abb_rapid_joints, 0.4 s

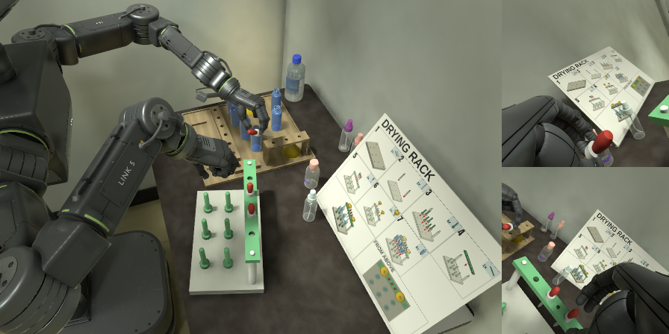R joints 136 73 -114 133 81 -75 62, 434 -244 281, 2 3 -100, 100 1 2, 26, tips 13 20 105, 20 59 105, 6 59 105, -8 34 56, -18 33 50. L joints 81 36 -89 101 48 -28 56, 579 -26 165, 17 -47 -87, -77 49 -41, 12, tips 13 -24 104, 20 -51 105, 5 -46 105, -9 -34 51, -18 -34 46. Torso joints 635. Base. Camera 383 -762 875, 15 65 -75, 97 -24 -1
T_ROB_R: MoveAbsJ [136.5,72.6,-114.2,133.1,81.4,-75.0,61.7], vmax, fine, tool0;
T_ROB_R: g_MoveTo 25.9;
T_ROB_R: Set_thumb [13.0,20.3,104.8];
T_ROB_R: Set_index [19.8,58.8,105.3];
T_ROB_R: Set_middle [5.6,58.9,105.3];
T_ROB_R: Set_ring [-8.1,33.7,55.6];
T_ROB_R: Set_little [-18.1,32.5,49.8];
T_ROB_L: MoveAbsJ [80.8,35.7,-89.2,100.9,48.0,-28.5,56.4], vmax, fine, tool0;
T_ROB_L: g_MoveTo 12.3;
T_ROB_L: Set_thumb [12.9,-23.8,104.3];
T_ROB_L: Set_index [20.1,-51.1,104.8];
T_ROB_L: Set_middle [5.1,-46.4,105.3];
T_ROB_L: Set_ring [-8.7,-34.5,50.9];
T_ROB_L: Set_little [-18.3,-34.1,46.0];
Set_torso [634.6];
Set_base [0.0,0.0,0.0];

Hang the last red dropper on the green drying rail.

T_ROB_R: MoveAbsJ [129.3,66.6,-114.5,129.4,79.3,-56.6,55.9], vmax, fine, tool0;
T_ROB_R: g_MoveTo 25.7;
T_ROB_R: Set_ring [-8.1,33.6,55.6];
T_ROB_R: Set_little [-17.2,32.9,50.0];
T_ROB_L: MoveAbsJ [71.3,37.7,-78.7,108.3,35.1,-42.7,78.6], vmax, fine, tool0;
T_ROB_L: g_MoveTo 0.0;
T_ROB_L: Set_thumb [12.9,-28.8,103.6];
T_ROB_L: Set_index [19.7,-49.7,104.6];
T_ROB_L: Set_middle [4.9,-45.2,104.7];
T_ROB_L: Set_ring [-8.5,-34.1,51.2];
T_ROB_L: Set_little [-18.0,-33.6,46.4];
Set_torso [637.1];
Set_base [0.0,-0.1,0.0];
